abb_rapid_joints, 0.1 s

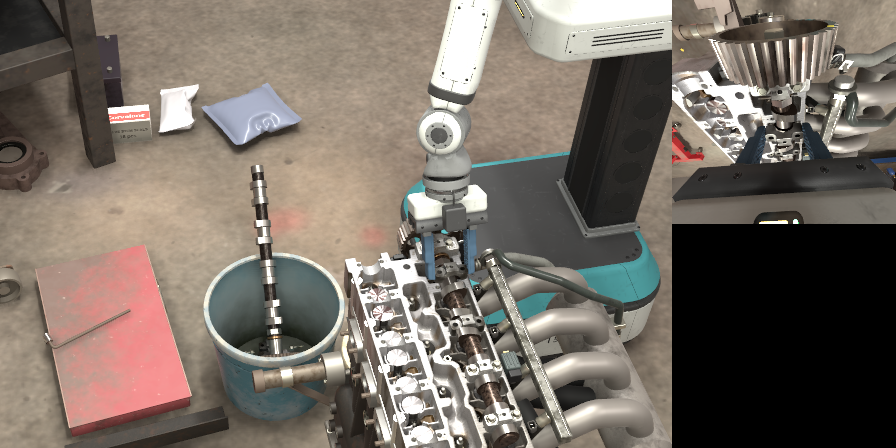R joints -51 61 97 82 16 62, 397 515 755, -1 42 -91, -100 0 1, 51. Torso joints 555. Camera 846 1574 2031, -17 -67 -72, -98 22 3
MoveAbsJ [-51.2,60.8,97.3,82.1,15.9,62.2], vmax, fine, tool0;
g_MoveTo 51.2;
Set_torso [555.0];

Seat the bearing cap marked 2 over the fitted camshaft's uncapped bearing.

MoveAbsJ [-51.2,61.5,97.0,83.3,15.9,60.9], vmax, fine, tool0;
g_MoveTo 41.2;
